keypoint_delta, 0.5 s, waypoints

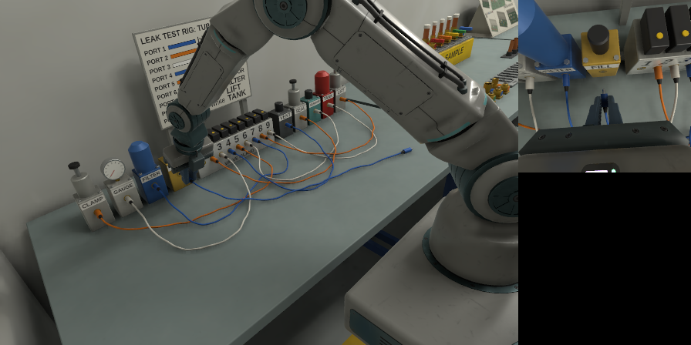R -237 440 729, -27 91 32, 77 0 64, 11. Base. Camera 1353, -6 52 85, 99 12 0

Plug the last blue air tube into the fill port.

R487507519508499507492499493 B500500500
